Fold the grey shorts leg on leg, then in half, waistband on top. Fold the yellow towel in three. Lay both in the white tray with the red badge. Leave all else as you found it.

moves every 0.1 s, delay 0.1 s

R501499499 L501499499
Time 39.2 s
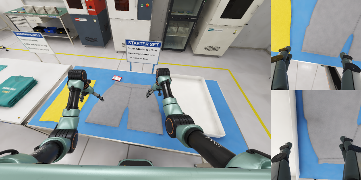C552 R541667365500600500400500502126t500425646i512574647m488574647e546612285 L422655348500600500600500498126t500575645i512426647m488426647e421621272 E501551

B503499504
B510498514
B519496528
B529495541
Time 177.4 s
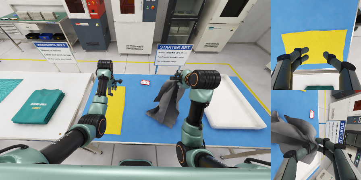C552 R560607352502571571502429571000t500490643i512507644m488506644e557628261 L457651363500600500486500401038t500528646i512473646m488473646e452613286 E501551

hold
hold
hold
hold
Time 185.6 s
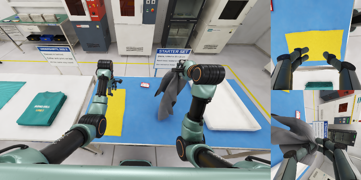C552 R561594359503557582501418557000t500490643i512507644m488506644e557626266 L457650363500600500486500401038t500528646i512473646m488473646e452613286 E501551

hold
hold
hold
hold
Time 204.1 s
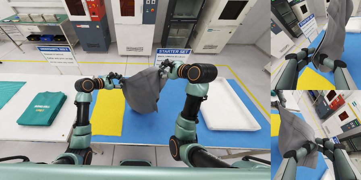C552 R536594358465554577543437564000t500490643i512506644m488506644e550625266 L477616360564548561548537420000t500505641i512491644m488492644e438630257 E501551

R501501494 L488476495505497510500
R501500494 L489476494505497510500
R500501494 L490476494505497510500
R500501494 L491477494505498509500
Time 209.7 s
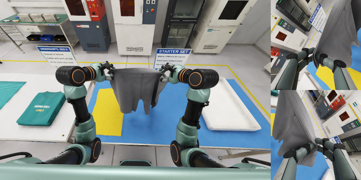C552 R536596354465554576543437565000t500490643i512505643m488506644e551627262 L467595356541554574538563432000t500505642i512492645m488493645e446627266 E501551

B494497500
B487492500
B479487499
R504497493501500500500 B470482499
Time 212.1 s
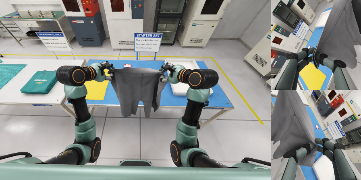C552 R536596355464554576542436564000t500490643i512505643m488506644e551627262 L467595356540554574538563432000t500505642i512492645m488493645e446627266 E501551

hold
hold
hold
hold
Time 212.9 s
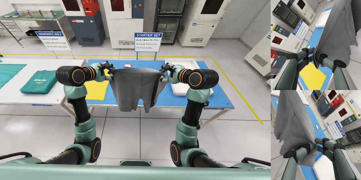C552 R536596354465554577542436564000t500490643i512505643m488506644e550627261 L468595356540554574538563432000t500505642i512492645m488493645e447627265 E501551

R501498497
hold
R501502498e502503501 L499502498e497503501
R500507499e503508501 L499508499e497508501
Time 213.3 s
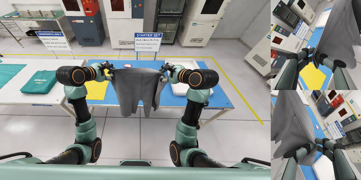C552 R535595354464554577543436564000t500490643i512505643m488506644e550627262 L467594356540554574538563433000t500505642i512492645m488493645e447627266 E501551

R500513499e503514501 L499514499e498514501
R501518499e503519500 L500518499e498519500
R501524499e503522498 L500523499e498522498
R501526498e502523496 L500526499e498523496
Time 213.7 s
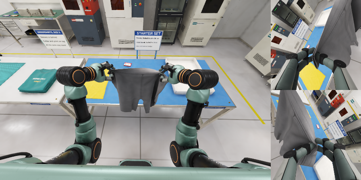C552 R535596354464554577542436564000t500490643i512505643m488506644e550627261 L467595356540554574538563433000t500505642i512492645m488493645e447627265 E501551

R501523498e502522498 L499523498e497522498
R501519498e502521501 L499520498e498521500
R501519499e502521502 L499519498e498521501
R501519499e502520501 L500520499e498520501
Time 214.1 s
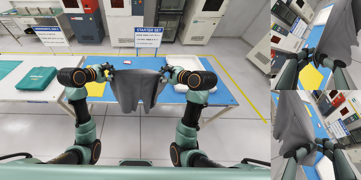C552 R535597354464554577542436564000t500490643i512505643m488506644e550628260 L467596356540554574538563433000t500505642i512492645m488493645e447627264 E501551

R501520499e502520500 L500520499e498520500
R501518498e502520501 L500519499e498520501
R501518498e502520502 L499519498e498520501
R501519499e502521501 L499519498e498521501
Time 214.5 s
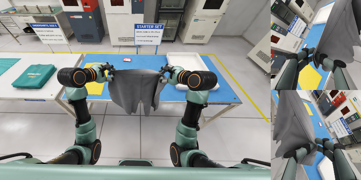C552 R535597354464554577542436564000t500490643i512505643m488506644e550628260 L467596356540554574538563433000t500505642i512492645m488493645e447627264 E501551

R501519499e502520501 L499519499e498520501
R501519499e502520501 L500519499e498520501
R501518499e502520501 L500519499e498520501
R501518498e502520502 L500519498e498520501
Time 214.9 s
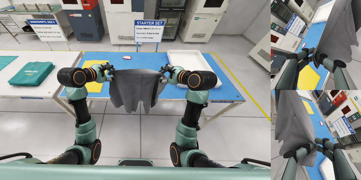C552 R535597354464554577542436564000t500490643i512505643m488506644e550627260 L467596356540554574538563433000t500505642i512492645m488493645e447626264 E501551

R501519498e502521501 L499520498e498521501
R501519499e502521502 L499519498e498521502
R501516499e502520505 L499515499e498519505
R501510499e502515506 L500510499e498515506
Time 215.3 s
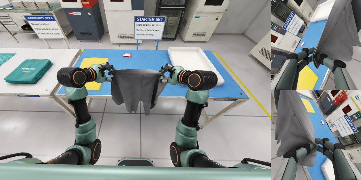C552 R535597354464554577542436564000t500490643i512505643m488506644e550626260 L467596356540554574538563433000t500505642i512492645m488493645e447626264 E501551

R501503499e502507504 L500504499e498507503
hold
hold
hold
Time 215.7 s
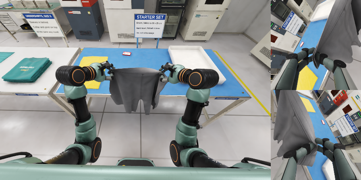C552 R535595354464554577543436564000t500490643i512505643m488506644e550627262 L467594356540554574538563433000t500505642i512492645m488493645e447627266 E501551

hold
hold
hold
hold
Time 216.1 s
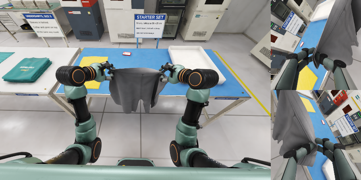C552 R535595354464554577543436564000t500490643i512505643m488506644e550627262 L467594356540554574538563433000t500505642i512492645m488493645e447627266 E501551

hold
hold
hold
hold
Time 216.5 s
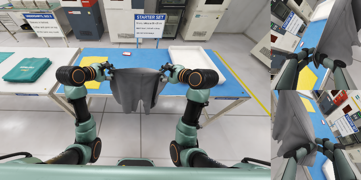C552 R535595354464554577543436564000t500490643i512505643m488506644e550627262 L467594356540554574538563433000t500505642i512492645m488493645e447627266 E501551

hold
hold
hold
hold
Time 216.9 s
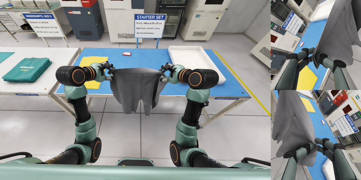C552 R535595354464554577543436564000t500490643i512505643m488506644e550627262 L467594356540554574538563433000t500505642i512492645m488493645e447627266 E501551

hold
hold
hold
hold
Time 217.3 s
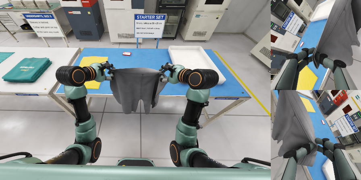C552 R535595354464554577543436564000t500490643i512505643m488506644e550627262 L467594356540554574538563433000t500505642i512492645m488493645e447627266 E501551

hold
hold
hold
hold
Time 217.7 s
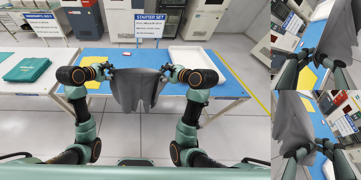C552 R535595354464554577543436564000t500490643i512505643m488506644e550627262 L467594356540554574538563433000t500505642i512492645m488493645e447627266 E501551

hold
hold
hold
hold
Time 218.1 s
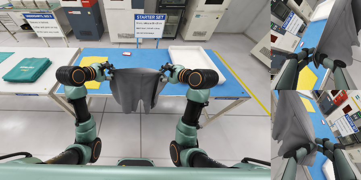C552 R535595354464554577543436564000t500490643i512505643m488506644e550627262 L467594356540554574538563433000t500505642i512492645m488493645e447627266 E501551

hold
hold
hold
hold
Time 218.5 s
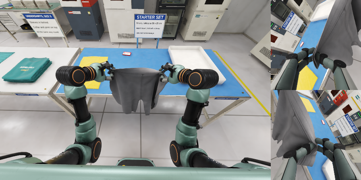C552 R535595354464554577543436564000t500490643i512505643m488506644e550627262 L467594356540554574538563433000t500505642i512492645m488493645e447627266 E501551

hold
hold
hold
hold
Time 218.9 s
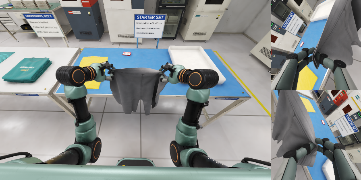C552 R535595354464554577543436564000t500490643i512505643m488506644e550627262 L467594356540554574538563433000t500505642i512492645m488493645e447627266 E501551

hold
hold
hold
hold
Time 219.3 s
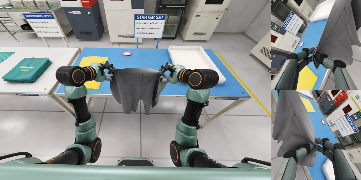C552 R535595354464554577543436564000t500490643i512505643m488506644e550627262 L467594356540554574538563433000t500505642i512492645m488493645e447627266 E501551

hold
hold
hold
hold
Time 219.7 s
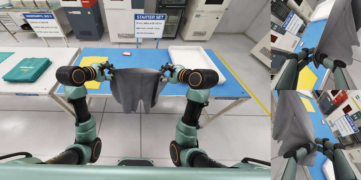C552 R535595354464554577543436564000t500490643i512505643m488506644e550627262 L467594356540554574538563433000t500505642i512492645m488493645e447627266 E501551

hold
hold
hold
hold
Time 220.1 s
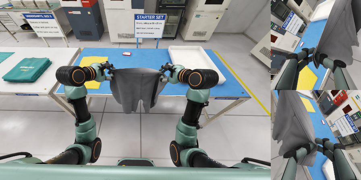C552 R535595354464554577543436564000t500490643i512505643m488506644e550627262 L467594356540554574538563433000t500505642i512492645m488493645e447627266 E501551

R501505498499499500500 L500505499499501500500
R501511498498499499500 L500511499498501501500
R500515499497498498500 L501516499498501502500
R500517499497498498500 L501518499498501502500
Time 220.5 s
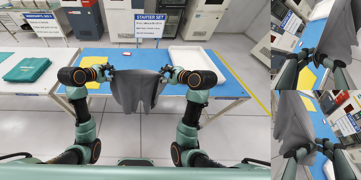C552 R535600354464556574540438567000t500490643i512505643m488506644e551628260 L468599356540557572536562431000t500505642i512492645m488492645e447627264 E501551

R501520498497498498500 L502520499497502502500
R500522498496497498500 L502522499496502502500
R500524498496497497500 L502525498496502503500
R500526498495498497500 L501526499496502503500
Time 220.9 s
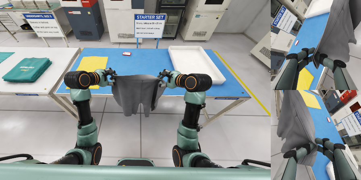C552 R535610354463562570536440572000t500490643i512505643m488506644e552629256 L469609356540562568532560426000t500505642i512492645m488492645e448629260 E501551

R500527498495497497500 L501527499495502503500
R499528499495497497500 L501529499495502503500
R500528499495497497500 L501530499495503504500
R500529499494498497500 L501530499495503504500
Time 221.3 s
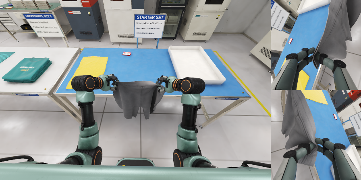C552 R535623354463568563530444578000t500490643i512505643m488506644e553630253 L469622356539569561526555421000t500505642i512492645m488492645e449630256 E501551

R500530499494498496500 L500529499495502504500
R499529499495498496500 L500529499495502504500
R499529499495498496500 L500530499495502504500
R500527499495498496500 L500528499495502503500
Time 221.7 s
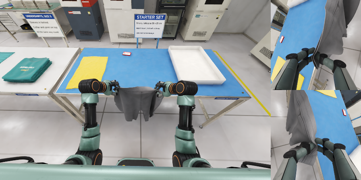C552 R535636354466575556525450583000t500490643i512505643m488506644e551631251 L469636356537575555520551416000t500505642i512492645m488492645e449630254 E501551

R500527499494498497500 L500527499495502503500
R500525499495498497500 L500526499495502504500
R500523500496498497500 L500524499495501504500
R500521499496498497500 L500522500496501503500
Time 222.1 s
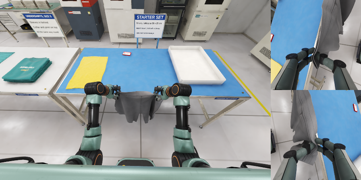C552 R535648354468581549520455587000t500490643i512505643m488506644e551631251 L469648356534581547516545412000t500505642i512492645m488492645e450630254 E501551

R500519499496499497500 L500519500496501503500
R499517499496499497500m500489496 L500517499496501503500
R500514499497499498500 L500514499497501502500
R500511499498500498500 L500512499498501501500
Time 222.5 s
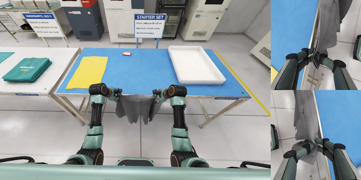C552 R535656354470585543516460590000t500490644i512505643m488505644e550630252 L469656356531585542513540409000t500505642i512492645m488492645e450630255 E501551

R500506499499500499500 L499506498
Rt500518491 L499501498
hold
hold
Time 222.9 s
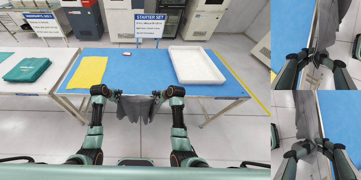C552 R535658354471586543516460590000t500490644i512505643m488505644e549630252 L469659356531586541512540409000t500505642i512492645m488492645e450630255 E501551

Ri500490496m500489495
hold
R500499499 L500498499
R500499500
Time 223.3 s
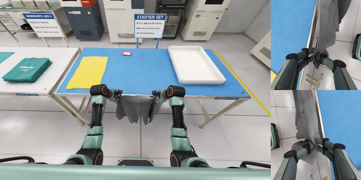C552 R535658354471586543516460590000t500490644i512505644m488505644e549630252 L469659356531586541512539409000t500505642i512492645m488492645e450630255 E501551

hold
hold
hold
hold
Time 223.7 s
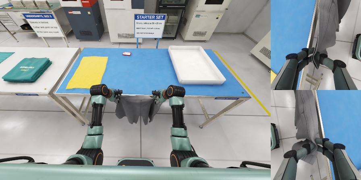C552 R535658354471586543516460590000t500490644i512505644m488505644e549630253 L469658356531586541512539409000t500505642i512492645m488492645e450630255 E501551

hold
hold
B503500500
B509500500
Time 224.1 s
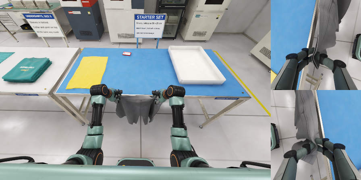C552 R535658354471586543516460590000t500490644i512505644m488505644e549630253 L469658356531586541512540409000t500505642i512492645m488492645e450630255 E501551

B517500500
B524500500
B531500500
B536500500
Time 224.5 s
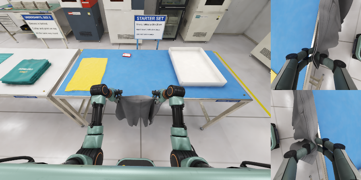C552 R535659355471586543516460590000t500490644i512505644m488505644e549630254 L469658357531586541512540409000t500505642i512492645m488492645e450630256 E501551

B542500500
L500499499500500501500 B546500500
B552500501
B555500501
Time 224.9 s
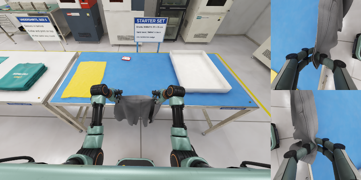C552 R535658355471586543516460590000t500490644i512505644m488505644e549630251 L469658356531586541512540409000t500505642i512492645m488493645e450630253 E501551

R500499499 B561500500
B563500500
B565500500
B566500500
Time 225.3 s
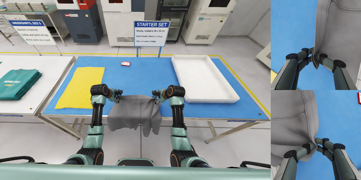C552 R535659354471586542516461591000t500490644i512505644m488505644e549630253 L469659356531586541512539409000t500505642i512492645m488493645e451630255 E501551

B568500500
B568500500
B568500500
B567500501
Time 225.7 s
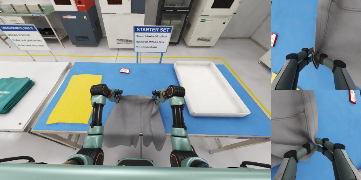C552 R535658354471586543516460590000t500490644i512505644m488505644e549630253 L469658356531586541512540409000t500505642i512492645m488492645e451630255 E501551

B565500501
B563500500
B559500500
B557500500
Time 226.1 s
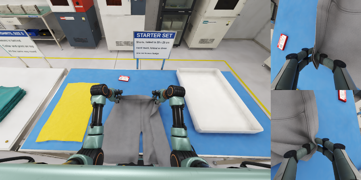C552 R535658354471586543516460590000t500490644i512505644m488505644e549630252 L469658356531586541512540409000t500505642i512492645m488492645e451630255 E501551

B552500500
B549500500
B542500500
B538500500
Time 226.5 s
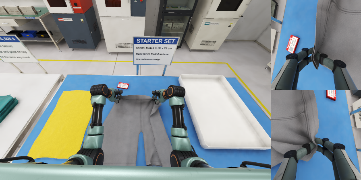C552 R535659354471586542516461591000t500490644i512505644m488505644e549630252 L469659355531586541512539409000t500505642i512492645m488492645e451630254 E501551

B531500500
B524500501
B517500501
B511500500
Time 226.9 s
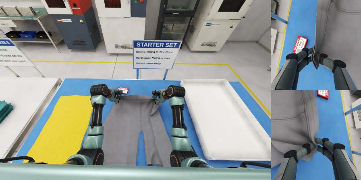C552 R535659354471586542516461591000t500490644i512505644m488505644e549630251 L469659355531586541512539409000t500505642i512492645m488492645e451630254 E501551

hold
hold
hold
R500498499
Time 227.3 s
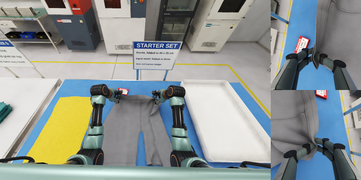C552 R535658354471586543516460590000t500490644i512505644m488505644e549630253 L469658356531586541512540409000t500505642i512492645m488492645e451630255 E501551

hold
hold
hold
hold
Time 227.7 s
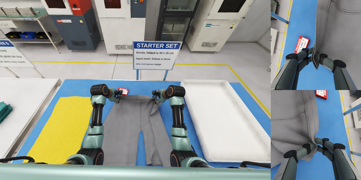C552 R535658354471586542516461591000t500490644i512505644m488505644e549630252 L469659356531586541512539409000t500505642i512492645m488492645e451630255 E501551

hold
hold
hold
E499508
E498530
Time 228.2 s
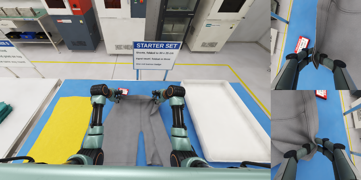C552 R535658354471586543516460590000t500490644i512505644m488505644e549630253 L469659356531586541512539409000t500505642i512492645m488492645e451630255 E501551

E497555
E496568
E497558
hold
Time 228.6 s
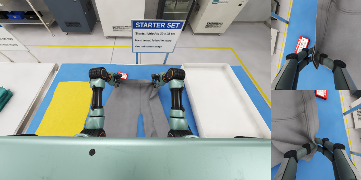C564 R533654358470586542515460591000t500490644i512505644m488505644e549626257 L467654359530586542513540409000t500505642i512492645m488492645e450626258 E500564

hold
hold
hold
hold
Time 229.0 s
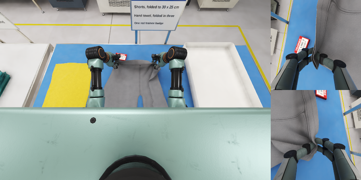C569 R533653359470586542514460591000t500490644i512505644m488505644e549624258 L467653360530586542513540409000t500505642i512492645m488492645e450624259 E500569

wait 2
E500491
E500469
E500444
E500429
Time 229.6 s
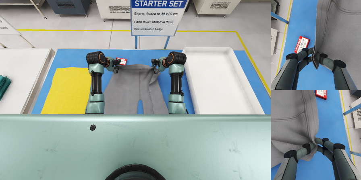C563 R533654358470586542514460591000t500490644i512505644m488505644e549626256 L467655358530586542513539409000t500505642i512492645m488492645e450626257 E500563

E500436
hold
hold
hold
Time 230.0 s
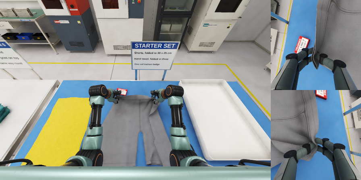C551 R533659355470586542514460591000t500490644i512505644m488505644e549630253 L467659355530586542513540409000t500505642i512492645m488492645e450630254 E500550

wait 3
Rt500518490
R500500500
R500502501498499498500 L500501500499501500500
R500505502496498497500 L500502501
